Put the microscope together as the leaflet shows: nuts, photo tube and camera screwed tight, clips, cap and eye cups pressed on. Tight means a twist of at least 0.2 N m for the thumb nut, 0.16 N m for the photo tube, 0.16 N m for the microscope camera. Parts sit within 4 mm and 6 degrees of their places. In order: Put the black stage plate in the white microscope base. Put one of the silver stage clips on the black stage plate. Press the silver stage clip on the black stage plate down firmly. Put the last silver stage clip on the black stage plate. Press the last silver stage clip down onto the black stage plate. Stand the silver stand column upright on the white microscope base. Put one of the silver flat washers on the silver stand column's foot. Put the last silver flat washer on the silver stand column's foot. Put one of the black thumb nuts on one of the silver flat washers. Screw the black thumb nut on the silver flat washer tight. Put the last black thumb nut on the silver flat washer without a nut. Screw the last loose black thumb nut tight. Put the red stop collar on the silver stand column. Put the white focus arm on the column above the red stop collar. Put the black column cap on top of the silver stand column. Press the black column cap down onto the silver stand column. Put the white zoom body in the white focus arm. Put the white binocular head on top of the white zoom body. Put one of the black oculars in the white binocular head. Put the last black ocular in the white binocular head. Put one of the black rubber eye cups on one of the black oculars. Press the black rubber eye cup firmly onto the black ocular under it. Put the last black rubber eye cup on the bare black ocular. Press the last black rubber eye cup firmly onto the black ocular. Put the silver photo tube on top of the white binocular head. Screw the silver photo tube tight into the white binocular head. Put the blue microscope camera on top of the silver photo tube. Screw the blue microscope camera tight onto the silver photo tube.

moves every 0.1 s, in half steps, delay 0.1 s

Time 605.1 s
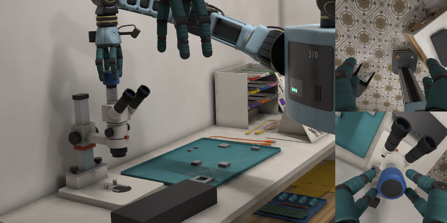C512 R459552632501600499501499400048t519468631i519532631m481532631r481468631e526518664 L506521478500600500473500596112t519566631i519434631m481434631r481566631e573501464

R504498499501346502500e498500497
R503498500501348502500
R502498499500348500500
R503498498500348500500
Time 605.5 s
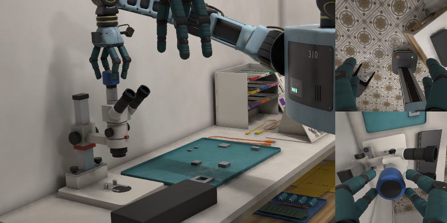C512 R459552632500600500578500438048t519468631i519532631m481532631r481468631e526518664 L506521478500600500473500596112t519566631i519434631m481434631r481566631e573501464

R503498498500374500500
R504498499501420502500
hold
R503498500
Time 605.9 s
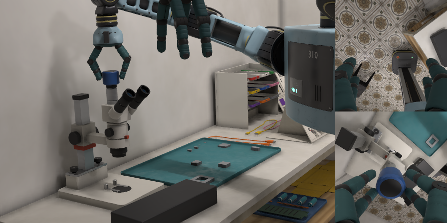C512 R459552632500600501600500507048t519468631i519532631m481532631r481468631e525520664 L506521478500600500473500596112t519566631i519434631m481434631r481566631e573501464

R503498500500498500500
hold
hold
R502500499500502500500t500505500i500495500m500495500r500505500
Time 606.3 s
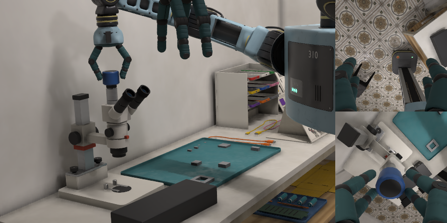C512 R459552633500600501599500512048t519468631i519532631m481532631r481468631e525520664 L506521478500600500473500596112t519566631i519434631m481434631r481566631e573501464

R500502497498504501500
R500502497498508501500t500505500i500495500m500495500e500494497
R502500499498512501500t500505500i500495500m500495500r500505500
R503498500500522500500t500504500i500496500m500496500r500505500
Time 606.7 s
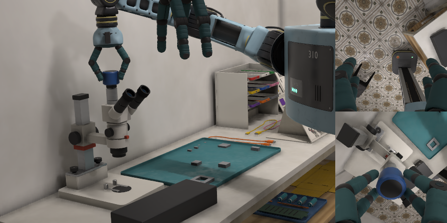C512 R459552632500600500600500509039t519473631i519527631m481528631r481472631e525520664 L506521478500600500473500596112t519566631i519434631m481434631r481566631e573501464

R503498500500536500500i500495499m500495499
R503498500500572500500t500508498i500487497m500487497r500512497
R502498499500610500500t500509497i500486496m500485496r500513496
R503498498500636500500t500507498i500489497m500488497r500511497e499492496
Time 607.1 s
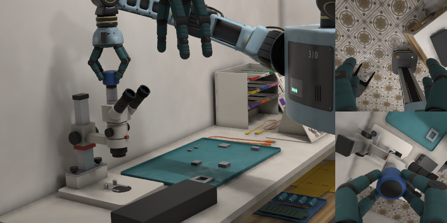C512 R459552632500600500598500482030t519477631i519523631m481523631r481477631e525519664 L506521478500600500473500596112t519566631i519434631m481434631r481566631e573501464

R503498498500648500500t500505498i500490497m500490497r500509497
R502498499500650500500t500504499i500491498r500508498
R502498499500652500500i500493498m500492498r500507498e498492494
R502498499500652500500t500504499m500493498r500506498
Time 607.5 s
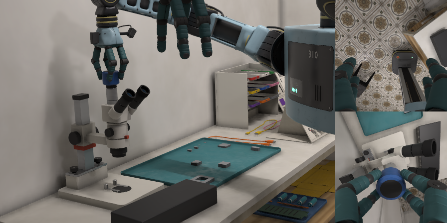C512 R459552632500600500552500415030t519477630i519523631m481523631r481477630e526518664 L506521479500600500473500596112t519566631i519434631m481434631r481566631e573501464

R502498499500652500500i500494498
R502498499500652500500e498492494
R502500499500652500500
R503500500500652500500t500505499i500492498m500492498r500508498
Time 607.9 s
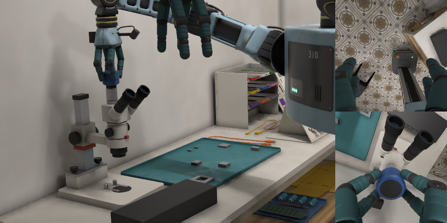C512 R458552632500600500468500405030t519477630i519523630m481523631r481476630e526518664 L506521478500600500473500596112t519566631i519434631m481434631r481566631e573501464

R503500500500652500500r500509498e499494496
R503500500500652500500t500506499m500491498
R504500499500652500500i500492498e502490496
R504500499500652500500m500492498
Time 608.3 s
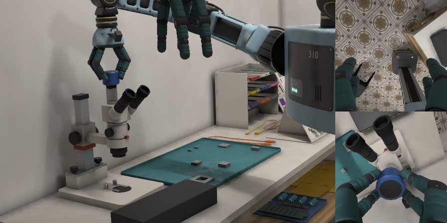C512 R458552632500600500407500464030t519477630i519523630m481523631r481476630e526517663 L506521478500600500473500596112t519566631i519434631m481434631r481566631e573501464

R503500498500652500500t499504499i500493498r500508498
R502500499500652500500i500494499m500493498r500506499e501492494
R503498500500652500500t500503499i500495499m500494498
R503500500498652501500r500505499
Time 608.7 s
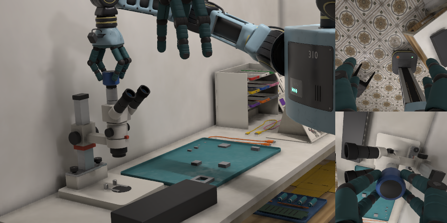C512 R458552633500600500413500549030t518477631i519523630m481523631r481476630e526516663 L506521479500600500473500596112t519566631i519434631m481434631r481566631e573501464

R503500500498652501500e502492499
R502500499500652500500r500506498
R502500499500652500500t499504499i500493498m500493498r500507498
R503500498500652500500t499505499m500492498r500508498e501490494
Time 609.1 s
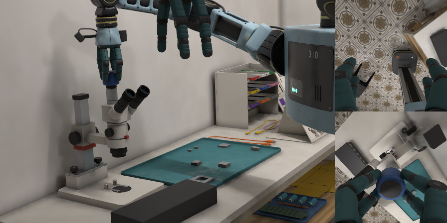C512 R459552633500600499482501598030t519477630i519523631m481523630r481476630e527514663 L506521478500600500473500596112t519566631i519434631m481434631r481566631e573501464

R503500498500644500500i500492498
R503500498500604500500t500505499r500508498
hold
R502500499500522500500
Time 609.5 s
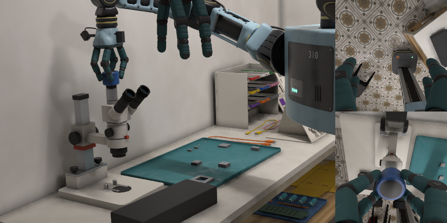C512 R459552633500600500553501585030t518477630i519523630m481523630r481477630e528513663 L506521478500600500473500596112t519566631i519434631m481434631r481566631e573501464

hold
hold
Rt500504499i500494498r500507498
Rt500502499i500496499m500496499r500504499
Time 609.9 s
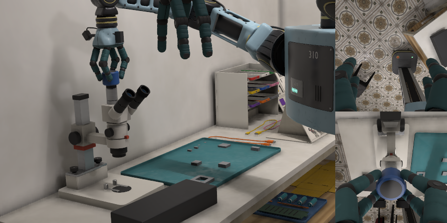C512 R459552633500600500558500582030t519477630i519523630m481523630r481477630e527513663 L506521478500600500473500596112t519566631i519434631m481434631r481566631e573501464

Rt500501500i500499500m500499500r500501500
Rt500498500i500501500m500502500r500498500
Rt500496500i500503500m500504500r500496500
Rt500492500i500507500m500507500r500493500
Ri500508500m500507500r500493500
R504498499
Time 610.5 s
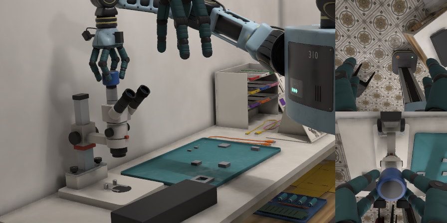C512 R459553633500600500558500582038t519473630i519526631m481527631r481473630e527513663 L506521478500600500473500596112t519566631i519434631m481434631r481566631e573501464

Rt500498501i500503501
R504498499501494502500r500499501
R503496498503480500500
R503496498503454500500
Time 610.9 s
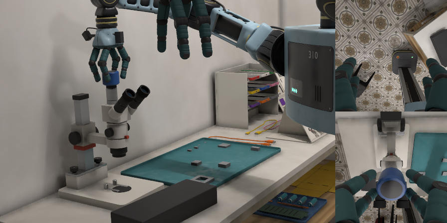C512 R459552633500600500557500582048t519468631i519532631m481532631r481468631e528513663 L506521478500600500473500596112t519566631i519434631m481434631r481566631e573501464

R503496498501416502500e495500497
R503498500500386500500
R503498500500368500500
R503500500500362500500e496506498
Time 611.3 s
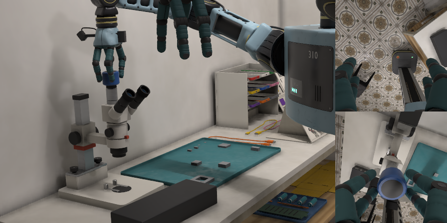C512 R459552632499600500521500598048t519468631i519532631m481532631r481468631e527513663 L506521478500600500473500596112t519566631i519434631m481434631r481566631e573501464

R503500500500358500500
R503500500500358500500
R503498500500358500500e494508499
R503498500500358500500
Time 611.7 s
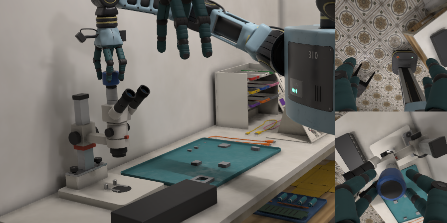C512 R458552632499600500443500582048t519468631i519532631m481532631r481468631e527515663 L506521478500600500473500596112t519566631i519434631m481434631r481566631e573501464

R503498500500358500500e496502498
R503500500500358500500
R502498499500358500500
R503498498500358500500
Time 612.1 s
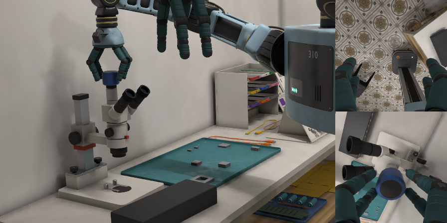C512 R458552632499600499401500515048t519468631i519532631m481532631r481468631e527516664 L506521478500600500473500596112t519566631i519434631m481434631r481566631e573501464

R503498498500358500500e496500495
R504498499500358500500
R503498500500360500500
R503498500500360500500
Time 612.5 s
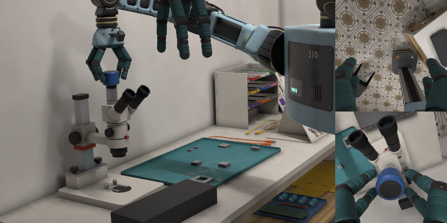C512 R458552632500600499422499438048t519468631i519532631m481532631r481468631e526517664 L506521478500600500473500596112t519566631i519434631m481434631r481566631e573501464

R503498500500358500500
R503500500502358499500e495502494
R503500500500358500500
R503498498500358500500
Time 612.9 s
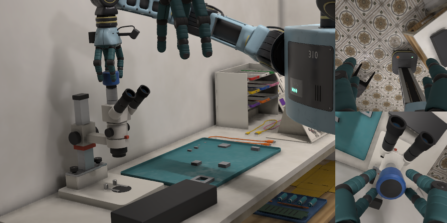C512 R459552632501600499492499400048t519468631i519532631m481532631r481468631e526518664 L506521478500600500473500596112t519566631i519434631m481434631r481566631e573501464

R503498498500358500500e496502495
R504498499501358502500
R503498500501358502500
R503498500500376500500
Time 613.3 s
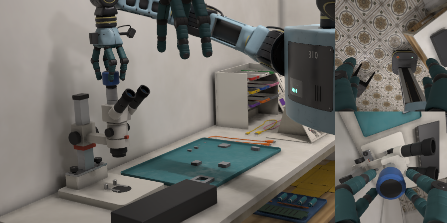C512 R459552632501600500568499426048t519468631i519532631m481532631r481468631e525518663 L506521478500600500473500596112t519566631i519434631m481434631r481566631e573501464

R503498500500418500500
R503500498500460500500
hold
hold
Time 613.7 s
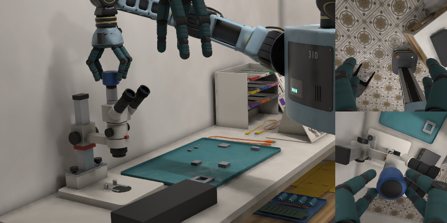C512 R459552632501600501596499473048t519468631i519532631m481532631r481468631e525520663 L506521478500600500473500596112t519566631i519434631m481434631r481566631e573501464

R503498500
Rt500504500i500496500m500497501r500504500
Rt500505500i500494500m500495501r500505500
R504498502500504503500t500505500r500505500
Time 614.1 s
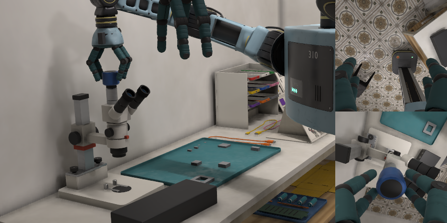C512 R459552632501600501597499474045t519470631i519531632m481531631r481470631e525520664 L506521478500600500473500596112t519566631i519434631m481434631r481566631e573501464

R504498502500506503500t500506500i500494500m500495500r500506500
R503498500500510503500t500502499i500497499m500497499r500503499e502492499
R503498500500518500500t500508498i500487497m500487497r500513497
R503498498500532500500t500502499i500497499m500498499r500503499
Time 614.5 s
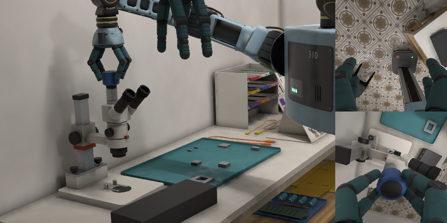C512 R459552632499600501595501470033t519475631i519525631m481526631r481475631e525520664 L506521478500600500473500596112t519566631i519434631m481434631r481566631e573501464

R503498498500562500500t500504500i500493499m500494499r500507499
R503496498500596500500t500507498i500489497m500489497r500511497
R504496499500622500500t500508498i500488497m500488497r500512497e499494496
R503498500500636500500t500506499i500491498m500491498r500509498
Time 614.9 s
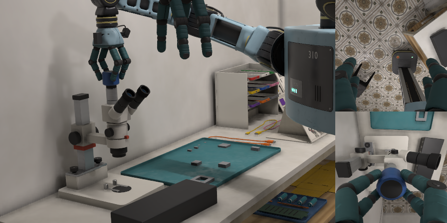C512 R459552632500600501577500436029t519478631i519523631m481524631r481477631e526519664 L506521479500600500473500596112t519566631i519434631m481434631r481566631e573501464

R503498500500640500500t500504499i500493498m500493498r500507498
R502498499500640500500t499502500i500495499m500495499r500505499e498492494
R502498499500640500500t499501500i500496499m500497499r500503499
R502498499500640500500t499500500i500497499m500498500r500502499
